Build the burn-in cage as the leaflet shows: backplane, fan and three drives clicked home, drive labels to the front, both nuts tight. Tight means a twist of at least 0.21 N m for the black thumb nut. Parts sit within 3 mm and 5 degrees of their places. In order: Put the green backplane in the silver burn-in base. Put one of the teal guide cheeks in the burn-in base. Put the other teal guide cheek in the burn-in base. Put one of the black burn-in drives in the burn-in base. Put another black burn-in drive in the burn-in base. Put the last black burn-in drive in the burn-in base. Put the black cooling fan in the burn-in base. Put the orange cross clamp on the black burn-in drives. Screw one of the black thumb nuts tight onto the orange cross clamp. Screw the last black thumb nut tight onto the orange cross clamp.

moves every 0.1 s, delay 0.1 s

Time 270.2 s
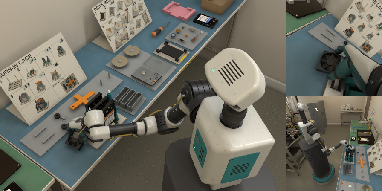C548 R419816465494600495417497556078t515500624i524593625m506594625r490540566l479539559e523779458

Rt500506500i500497500m500497500
Rt501524500i499490501m500491500r500500498l500501498
R500496499t502540496i499484500m500484498r500500497l501500497
R500492499501500500500t502544494i499480500m500481498l501500497
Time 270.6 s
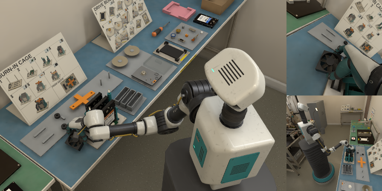C548 R419816465494600495417497556075t515502625i524592625m506593625r490540565l479539558e523779458

R500486499504500498500t502543493i499477499m500479497r500500497l501500497
R500482498509500495500m499478497r500500497
R499480496513501492500r500500497l500500498
R499481495515501491500r500500497l500500498
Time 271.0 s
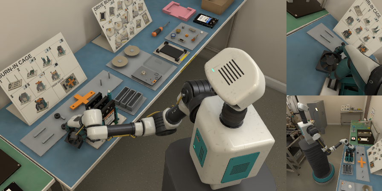C548 R419811465498600504417496556074t515503625i524592625m506593625r490540561l479539555e520779456

R498481496516501490500
R499482497517501489500i498477499r500501497l500501498
R499482497518501489500
R499482496518501490500
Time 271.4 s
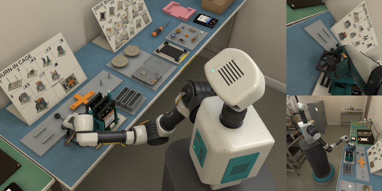C548 R419804465513596526417496556074t515503625i524592625m506593625r491540558l479540553e511779444

R500483496517501490500r499501499l500501499
R502486497517501490500
R506491499517501490500
R509497501517501490500r500501499l500501499
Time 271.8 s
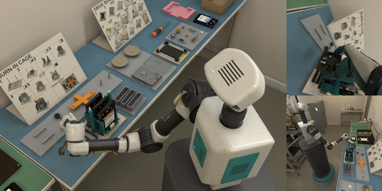C548 R420798464528582550418494556074t515503625i523592625m506593625r490541557l478541551e504776433

R512501503517501490500
R514505503517501490500
R515506503517502490500
R516507503517502489500
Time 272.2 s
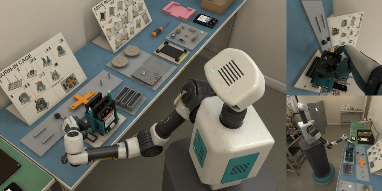C548 R425799467540563567418492556074t515503625i523592625m506593625r490542556l478542551e504776429

R514507503515501490500
R512507503513500492500
R509505502510500495500
R505504501505500497500
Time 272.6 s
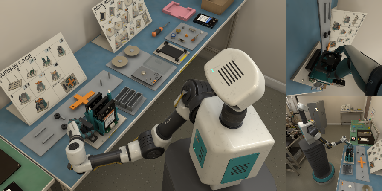C548 R430801468547544577417492556074t515503625i523592625m506593625r490542556l478542551e506777428

R503503500
R501502500
hold
hold
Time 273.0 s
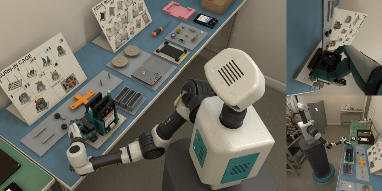C548 R430803469548542577417492555074t515503625i523592625m506593625r490542556l478542551e506777428

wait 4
R502499499500501500500
hold
R502499498500501500500
R502500498499501500500
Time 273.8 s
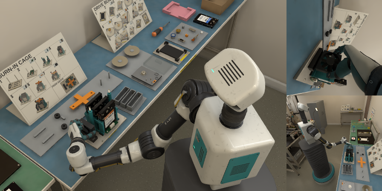C548 R430803469548543577418492556074t515503625i523592625m506593625r490542556l478542551e505777428

R502502498
R502503499
R502504499
R501503499
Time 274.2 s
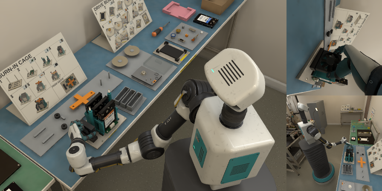C548 R431805468549543576418493557074t515503625i523592625m506593625r490542556l478542551e505777427

R501502499
R501501499
hold
hold
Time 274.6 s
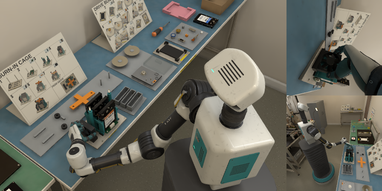C548 R431806468549543576418493557074t515504625i523592625m506593625r490542556l478542551e505777427

R501498499500501500500
hold
hold
R502499500
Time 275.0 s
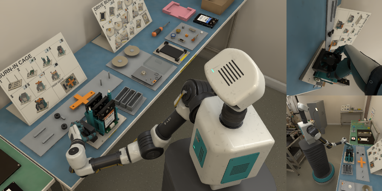C548 R431806468550543575419493558074t515503625i523592625m506593625r490542556l478542551e505776427

R502501499
R502503499
R501504499499500499500t501541493m500478497r500501500
R502503499
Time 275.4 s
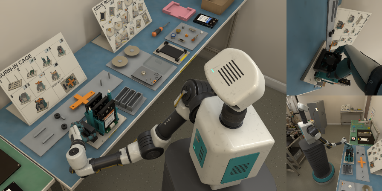C548 R431808468550543575419493558074t515504625i523592625m506593625r490542556l478542551e505776427

R502501499
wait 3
R502499499500500500500t500521499i500488500m500489499
R502498499t500499500i500499500m500499500
Rt500498500i500502500m500502500
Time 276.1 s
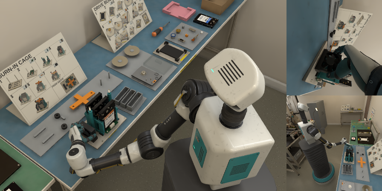C548 R431809468550543575418494557074t515503625i523592625m506593625r490543556l478542551e504776427

Rt500496500i500504500m500504500
Rt500490499i500509500m500510500r500499502l500499501
Rt500489499i500511499m500512500r500500504l501497503
Rt500492499i500506500m500506500r500499504l501498505
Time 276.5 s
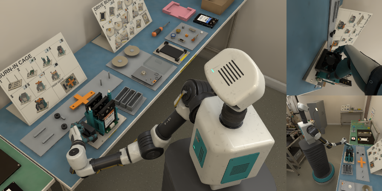C548 R431809468550543575418494558091t515495624i524601625m506601625r490542557l478541551e505776427

Rt500498500m501500500r500497504
Ri500498501m500497500r500498504l500500502
Rr500499505l500500503
hold
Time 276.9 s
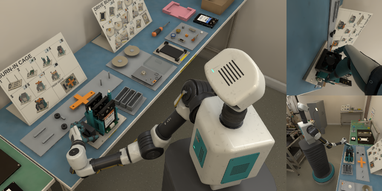C548 R431809468550543575418494558096t515490624i523603625m506604625r490540562l479539556e505776427

Rl500500503
R501498499
hold
hold
R501497500497500502500
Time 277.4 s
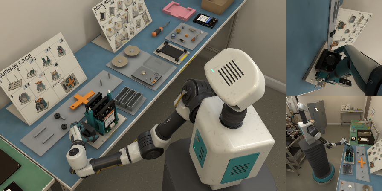C548 R431809468550543575418494558096t515491624i523603625m506603625r490540566l478539559e505776427

R501495500493500504500
R501493501488500506500
R501491501485499508500
R501490502483499510500
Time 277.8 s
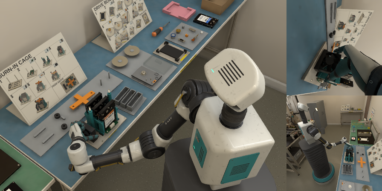C548 R430807468545558568419496558096t515491624i523603625m506603625r490540566l478539559e507778430

R502491502483500510500
R502491502484500509500
R501491501485500508500
R501493500489499506500
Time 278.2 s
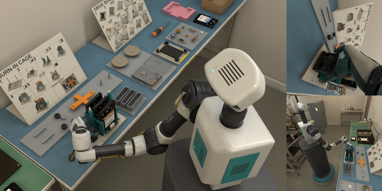C548 R430805469536577552419499558096t515491624i523603625m506603625r490540566l478539559e511780436

R501495500493500504500
R501497499496500502500
hold
hold
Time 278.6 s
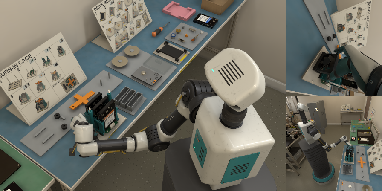C548 R430804469533582547418500558096t515491624i523603625m506603625r490540566l478539559e512780438

hold
R501498500t500506500i500495500m500495500
hold
Rt500505500i500496500m500495500
Rt500505500i500496500m500495500
